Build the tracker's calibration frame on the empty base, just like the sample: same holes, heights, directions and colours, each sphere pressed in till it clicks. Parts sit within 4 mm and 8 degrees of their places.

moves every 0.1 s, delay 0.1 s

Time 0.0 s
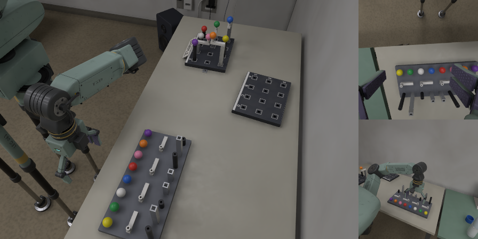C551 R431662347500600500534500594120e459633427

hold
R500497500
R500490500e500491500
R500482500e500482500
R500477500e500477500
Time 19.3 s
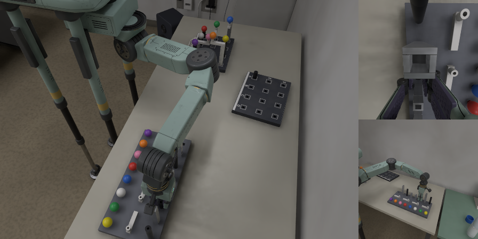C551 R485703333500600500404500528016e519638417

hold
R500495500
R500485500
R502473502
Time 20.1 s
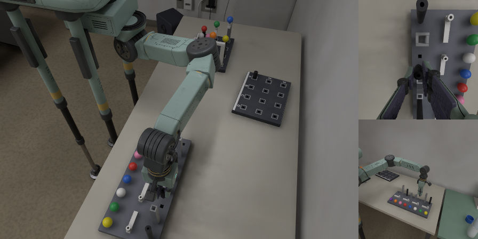C551 R487688336500600500404500528016e519630421

R527483540501501500500
R530493544501501500500
R531500546
R532503548501501500500
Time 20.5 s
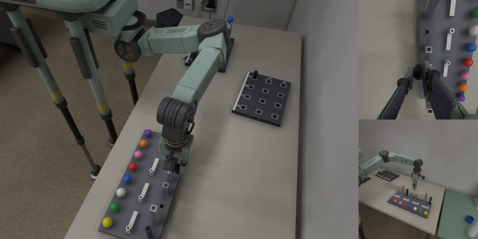C551 R500679355501600499405501530016e528625437

R531503547501502501500
R532503548
R532503547501501500500
R532503546501501500500
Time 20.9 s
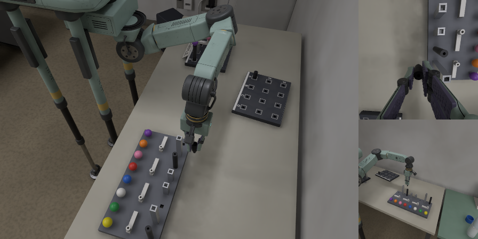C551 R514680375500600499405500532016e536625460

R531503546501501500500
R531503546501501500500
R531503546
R532503547500501500500
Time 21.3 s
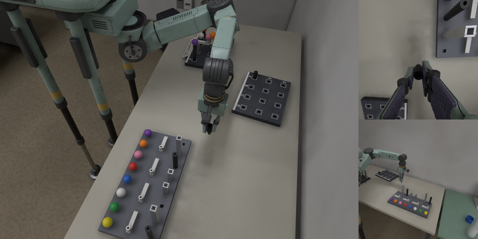C551 R528681395500600500406500533016e538627482

R532503547500502500500
R532503547
R531503546501501500500
R531504546501501500500
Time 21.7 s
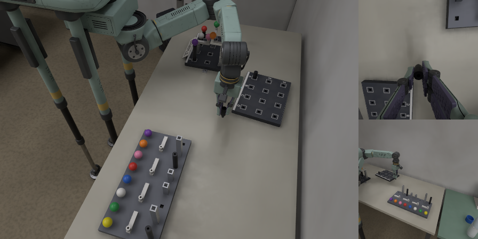C551 R541683415500600499406500535016e535631503

R532504547501501500500e487513537
R531504546501501500500
R531504545
R531505546501501500500
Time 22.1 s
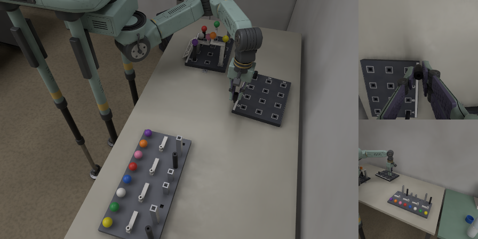C551 R555684435500600500407500536016e530636519

R531506545
R531507546500501499500
R531508546500501499500
R528510542
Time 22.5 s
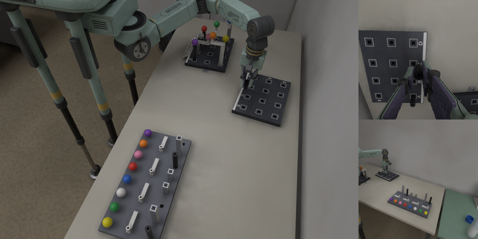C551 R569687455500600499407500538016e524640530

R524513536501501500500
R518516525
R510518513
R503515504
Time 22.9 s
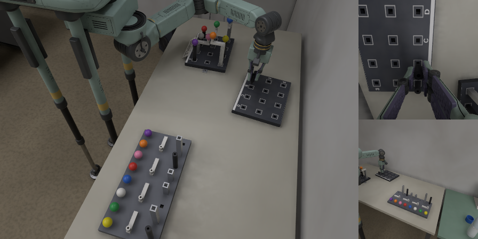C551 R578693468499600500408499539016e520644536

hold
hold
hold
hold
R500504499
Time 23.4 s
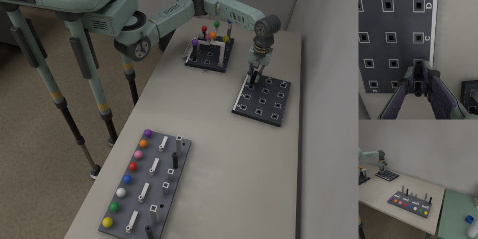C551 R579696469500600500408500539016e520646536

R500507499
R500507500
R500506500
R500507500
